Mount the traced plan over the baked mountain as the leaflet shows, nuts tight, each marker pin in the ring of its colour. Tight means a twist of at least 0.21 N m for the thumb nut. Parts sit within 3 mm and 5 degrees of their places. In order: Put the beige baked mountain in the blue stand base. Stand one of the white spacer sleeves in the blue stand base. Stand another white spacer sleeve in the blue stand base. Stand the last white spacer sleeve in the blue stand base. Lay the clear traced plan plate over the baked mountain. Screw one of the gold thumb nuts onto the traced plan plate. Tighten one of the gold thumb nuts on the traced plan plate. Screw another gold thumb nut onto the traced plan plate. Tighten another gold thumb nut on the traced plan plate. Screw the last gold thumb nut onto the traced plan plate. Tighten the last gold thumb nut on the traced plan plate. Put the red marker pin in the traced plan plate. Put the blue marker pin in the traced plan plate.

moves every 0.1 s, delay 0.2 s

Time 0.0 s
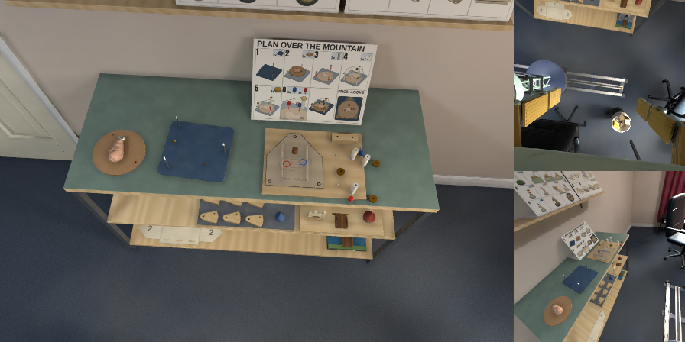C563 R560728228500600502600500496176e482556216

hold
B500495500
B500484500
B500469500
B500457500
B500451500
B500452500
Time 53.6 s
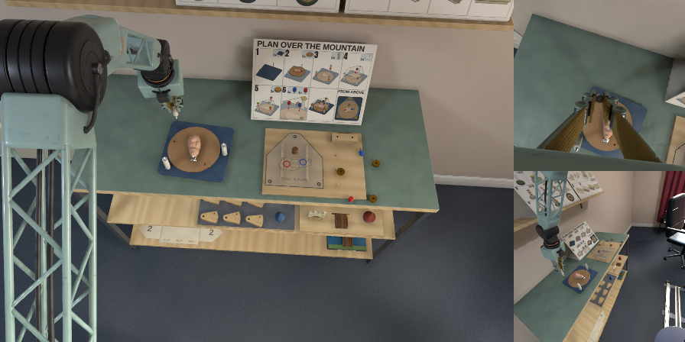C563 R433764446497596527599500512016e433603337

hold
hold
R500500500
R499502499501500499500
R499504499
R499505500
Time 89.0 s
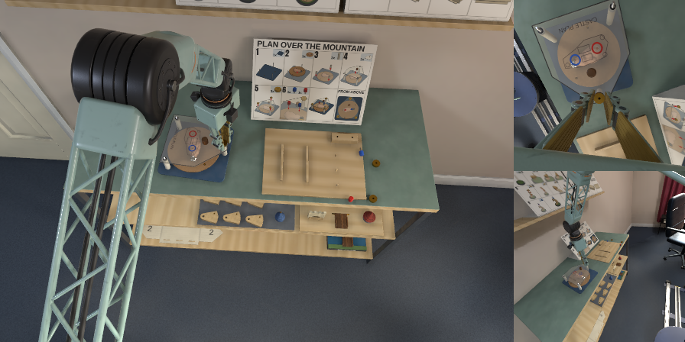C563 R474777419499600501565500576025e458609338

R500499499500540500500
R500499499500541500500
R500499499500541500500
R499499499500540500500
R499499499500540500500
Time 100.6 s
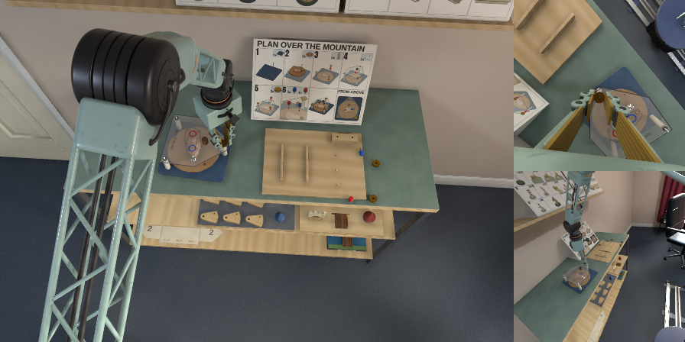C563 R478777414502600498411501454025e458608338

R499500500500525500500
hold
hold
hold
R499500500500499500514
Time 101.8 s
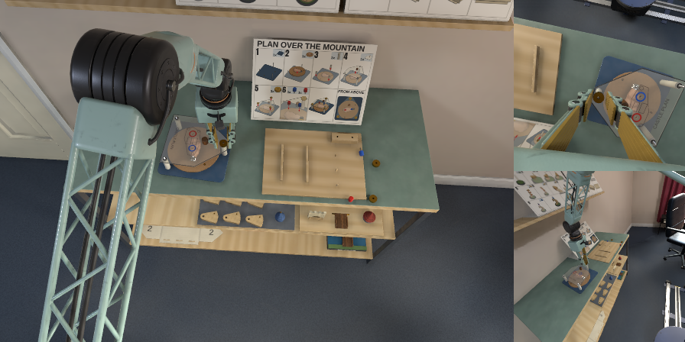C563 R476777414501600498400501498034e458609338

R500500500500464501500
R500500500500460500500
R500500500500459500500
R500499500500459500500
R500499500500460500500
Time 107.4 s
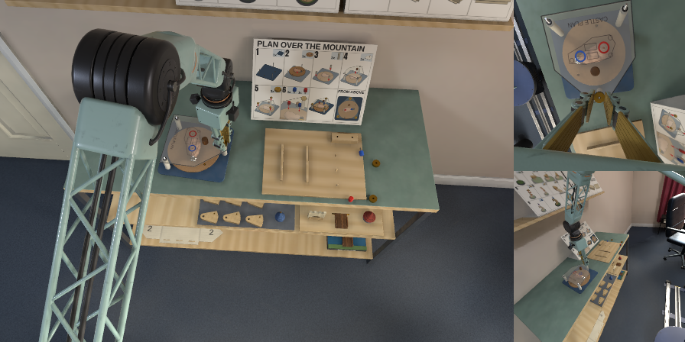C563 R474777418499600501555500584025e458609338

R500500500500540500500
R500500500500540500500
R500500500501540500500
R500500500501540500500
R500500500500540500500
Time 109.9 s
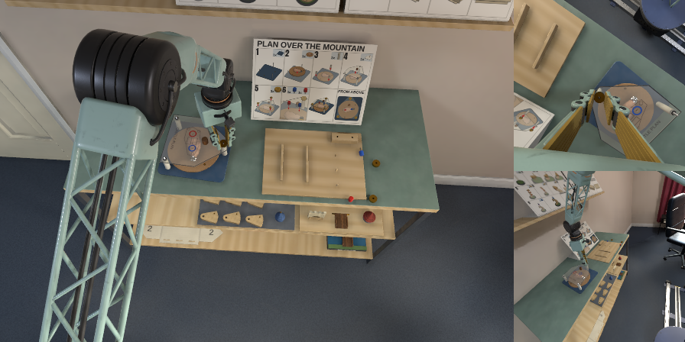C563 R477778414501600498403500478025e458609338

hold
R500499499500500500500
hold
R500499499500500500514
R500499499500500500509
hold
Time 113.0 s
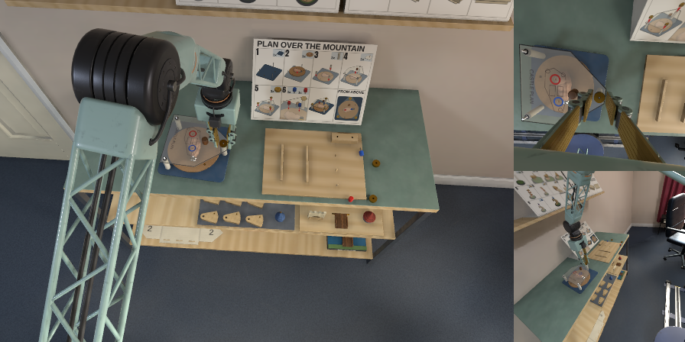C563 R477777420500600502600500502034e458608338

R500500500500461500500
R501499499500461500500
R500500500500461500500
R500500500500461500500
R500500500499462500500
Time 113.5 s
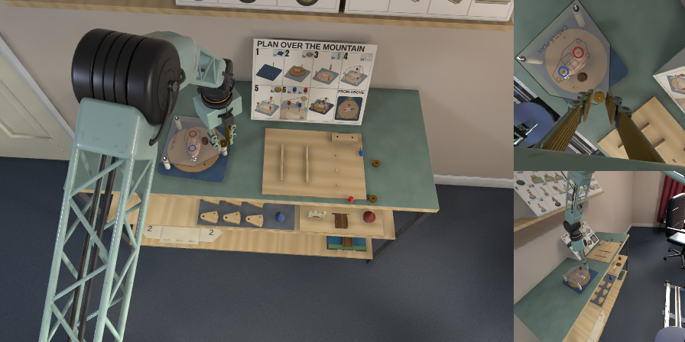C563 R475777419499600502571500570034e458608337

R501500500499461500500
R500500501500460500500
R500500501500469500500
R500500500500486500500
hold
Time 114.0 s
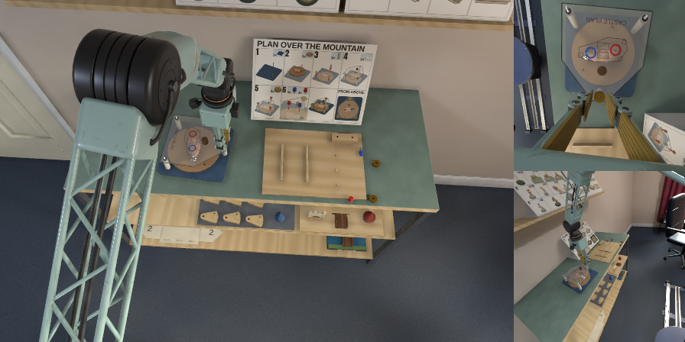C563 R474777417498600500505500600034e458609338

hold
hold
R500500500500500500481
hold
hold
hold
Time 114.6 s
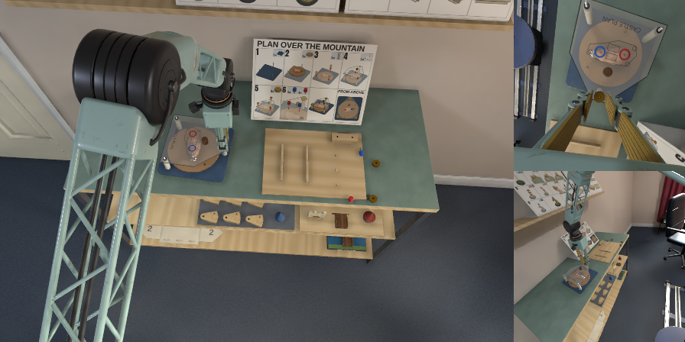C563 R474777417498600499498501600026e458609338

hold
hold
R500500500501509500500
R500500500501524500500
R500500500500535500500
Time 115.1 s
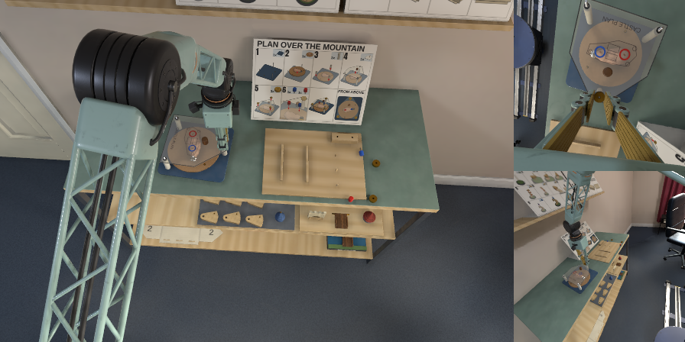C563 R474777417498600500509500600025e458609338

R500500500500539500500
R500500500500540500500
R500500500500540500500
R500500500500540500500
R500500500500540500500
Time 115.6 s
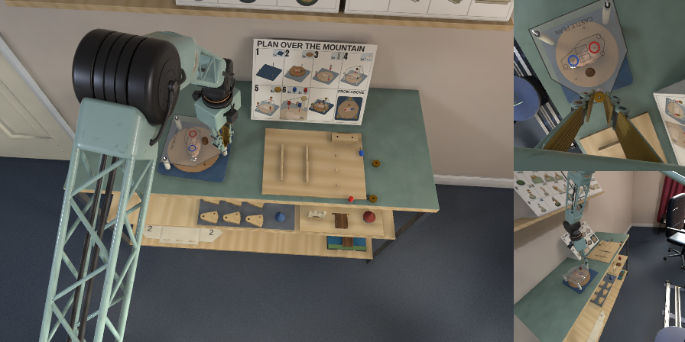C563 R475777418499600501569500572025e458609338

R500500500500540500500
R500500500500539500500
R500500500500539499500
R500500501500540499500
R500500501501540500500
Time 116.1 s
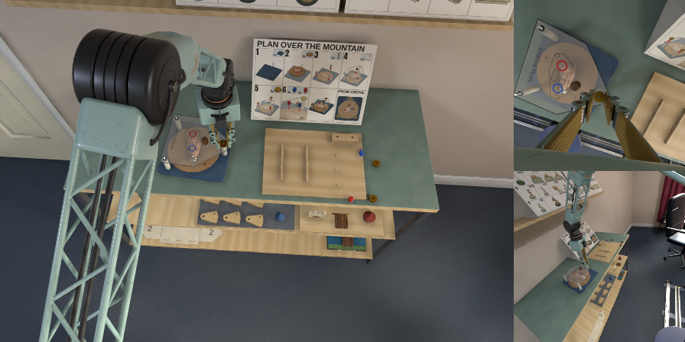C563 R477777419500600501600500503025e458609338

R501500501501540500500
R501500501501540500500
R500500501500540500500
R500500501500539500500
R500500501500539500500
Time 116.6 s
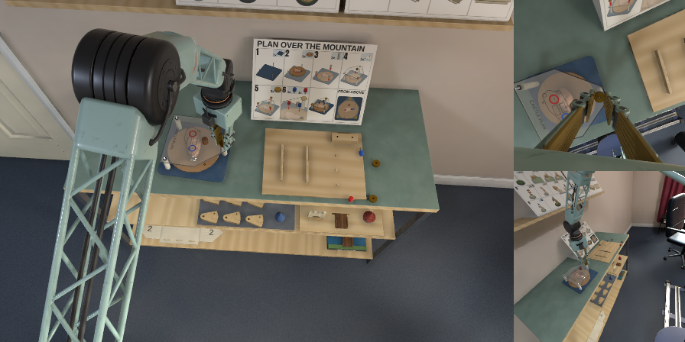C563 R479777419501600501574500432025e458609338

R501500500500540499500
R501500500500541499500
R501500500500540500500
R501500500501538500500
R501500500501532500500
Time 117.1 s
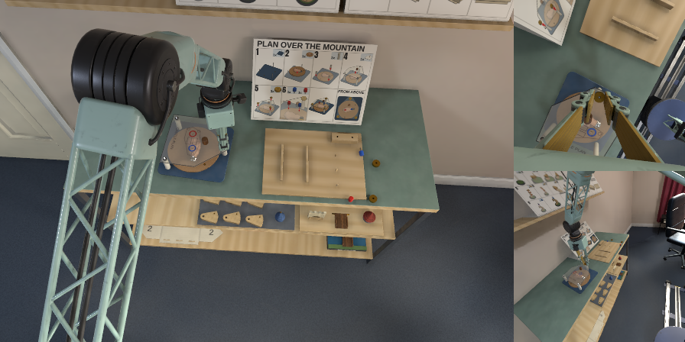C563 R479777417502600500498500400025e458609338

R501500500500525500500
R501500500500517500500
R500500500500493500500
hold
hold
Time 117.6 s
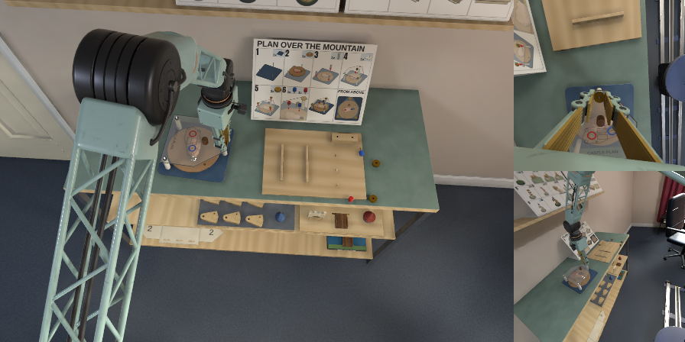C563 R480777416502600500477500403025e459609338

hold
hold
R500500500500505500500
R500500500500512500500
R500500500500516500500
R500500500500515500500
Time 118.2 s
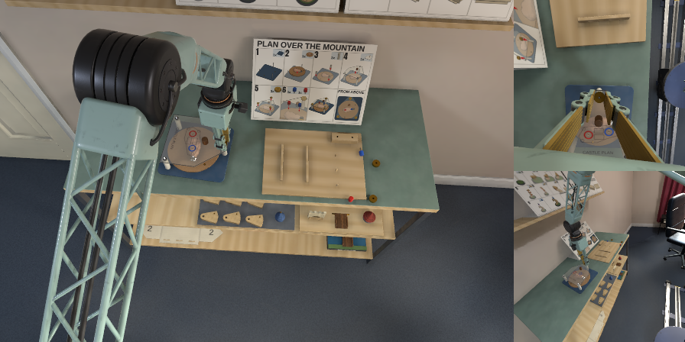C563 R479777416502600499470500405025e458609338

R500500500500509500500
R500500500500504500500
hold
hold
hold
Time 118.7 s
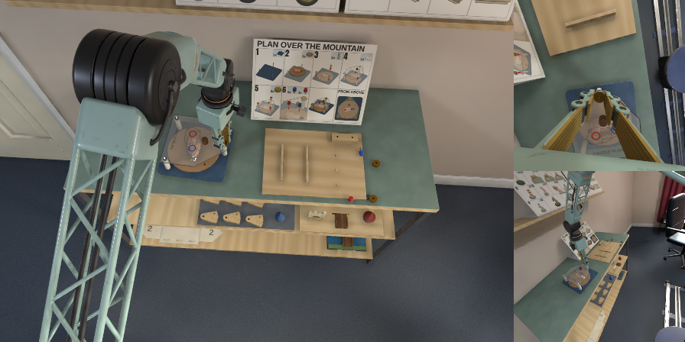C563 R479777415502600499458500409025e458609338

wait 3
R501500500500501500518
hold
hold
R500500500
hold
hold
R500497500
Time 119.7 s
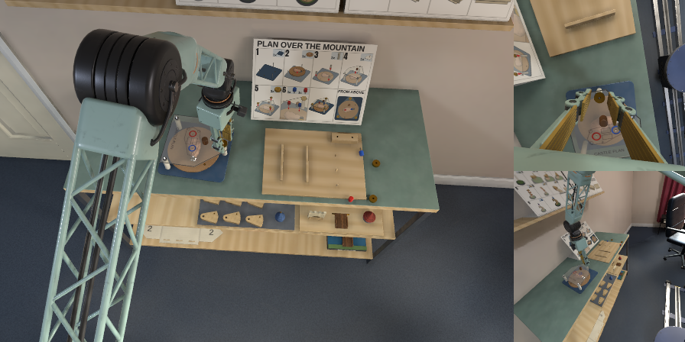C563 R480777415502600499457500410044e459609338

R500492500
R508487499500498500500
R521487498500494500500
R534492497500490500500
R543498496500487500500
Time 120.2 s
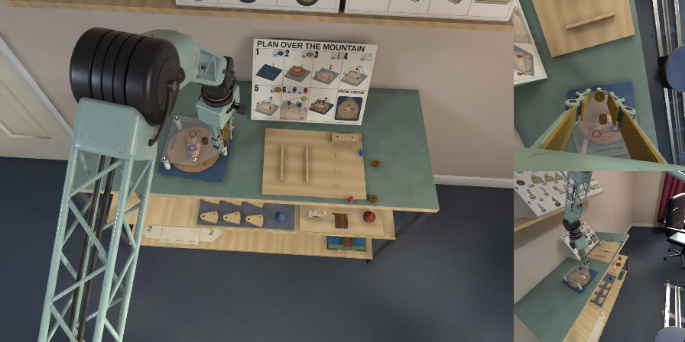C563 R482773415502600499460500408044e460606335

R549502496500486500500
R553504496500485500500
R554504497500485500500
R553504497500485499500
R551504497500485499500
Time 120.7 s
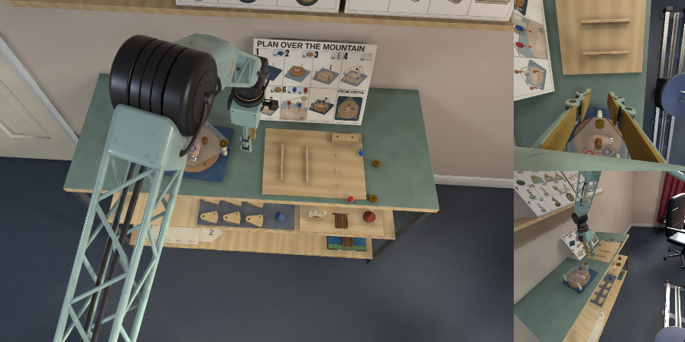C563 R508773414501600500485500401044e477611333

R550504497500485499500
R550503497501485498500
R550504497501485498500
R550504498501485498500
R550504498501485499500
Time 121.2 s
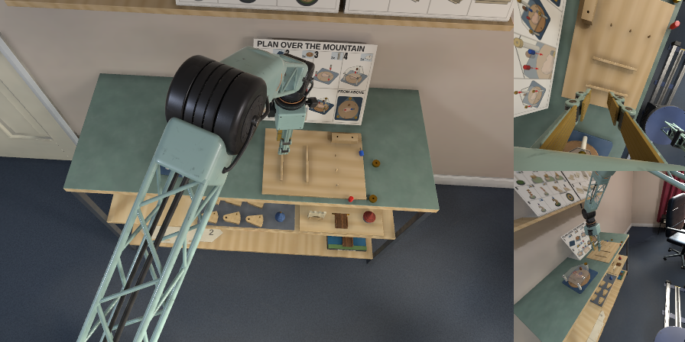C563 R536775414501600500515500401044e494619331

R550504497501485499500
R552504496501485498500
R551505496501485498500
R551505496501485498500
R551505495500485499500
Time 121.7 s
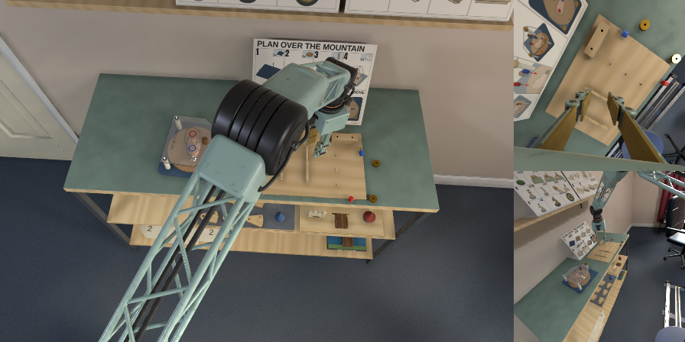C563 R566777413501600501546500411044e510631328

R551504496500485499500
R551505497501485498500
R550505498501485498500
R550505498501485498500
R550506498501486498500
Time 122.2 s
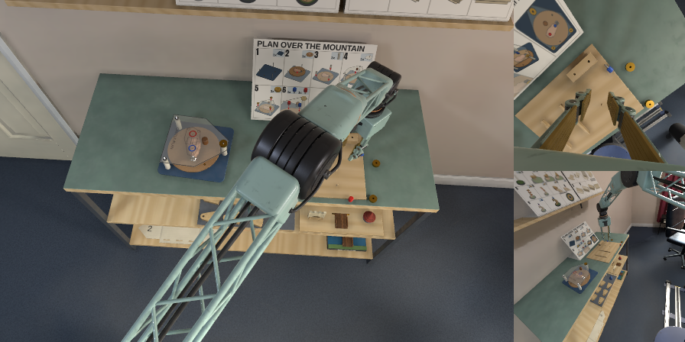C563 R591779412500600501568500426044e525650325

R545508497501487499500
R538514498501488499500
R526518499501492498500
R511516500
R502509501
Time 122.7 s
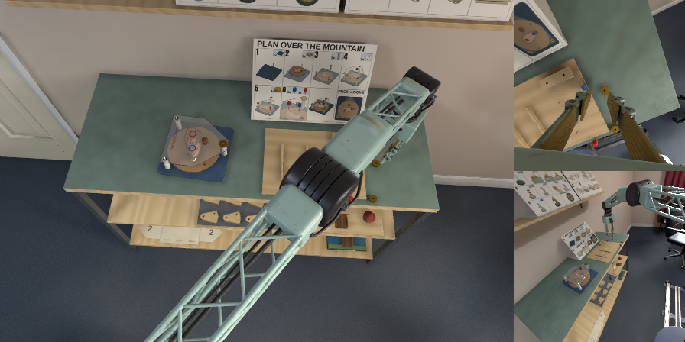C563 R614783410499600501584501446044e536678323

R500505501
R500503501
hold
hold
R499503499
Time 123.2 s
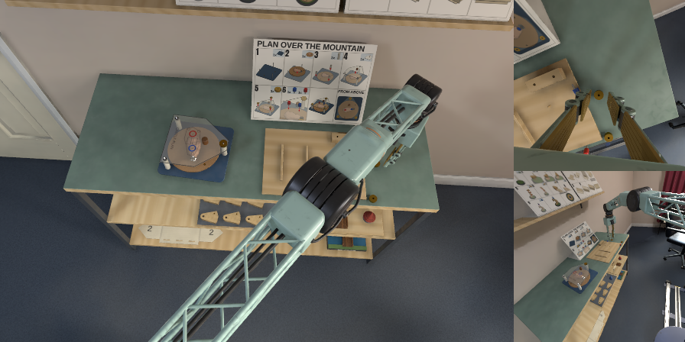C563 R616787410501600502584500447044e536678323

R499508499
R499513499
R499517499
R499514500
R500508500
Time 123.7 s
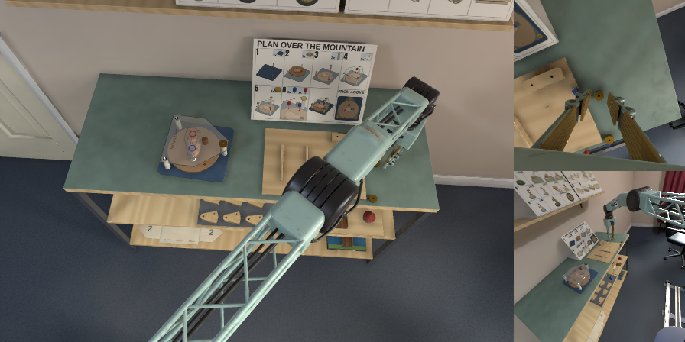C563 R615792410501600502584500446044e536679323

R501503500
R501502500
hold
hold
hold
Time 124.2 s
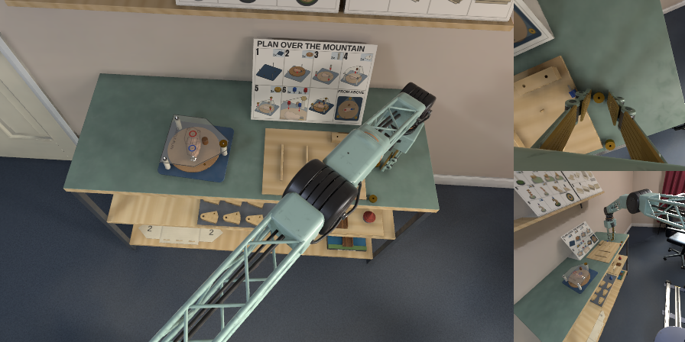C563 R615795410501600502584500446044e537681323

hold
R500500500500500500474
hold
hold
hold
hold
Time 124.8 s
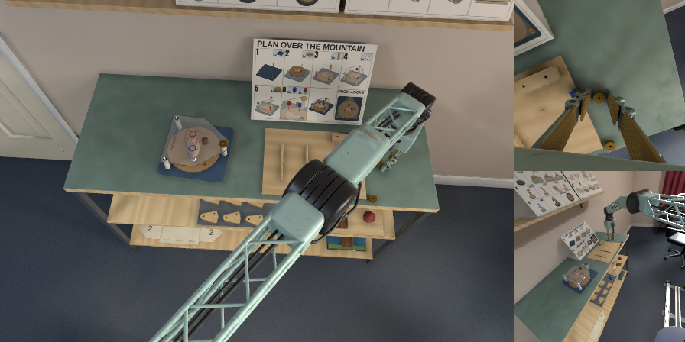C563 R615795410501600502584500446028e537681323

hold
R500496500
R500489500
R492482501500497500490
R479479504500493500500
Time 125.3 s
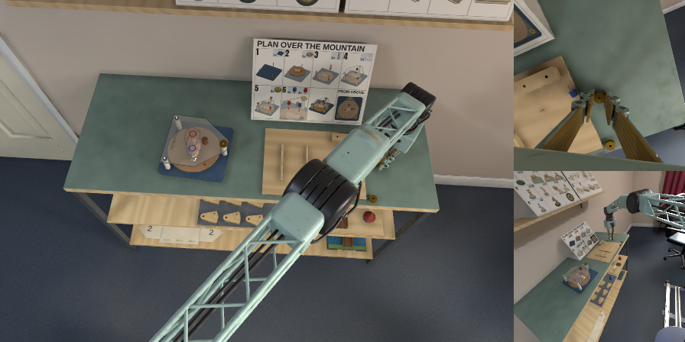C563 R615793410501600502584500446025e536679323

R464482508500489500500
R453488510499486500500
R447494510499484500500
R446495510499483501500
R447493510499483502500
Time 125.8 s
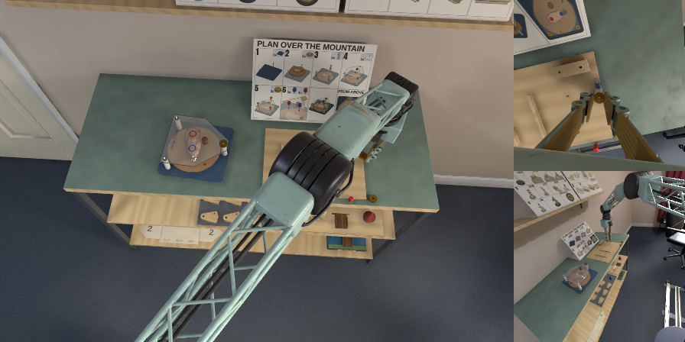C563 R594786414502600503594499466025e525654326

R448493512499484502500
R448494511499484502500
R447494510499483501500
R447493511499483501500
R448493512499484501500
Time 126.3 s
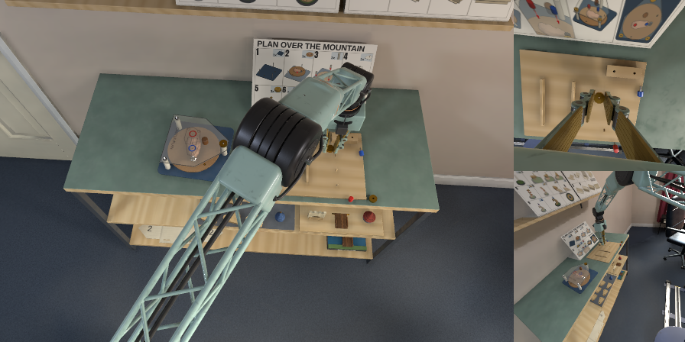C563 R561783420501600503600498502025e509637331

R449493513499484502500
R448494512499483502500
R448493512499483501500
R448494513499483501500
R447495512499484501500
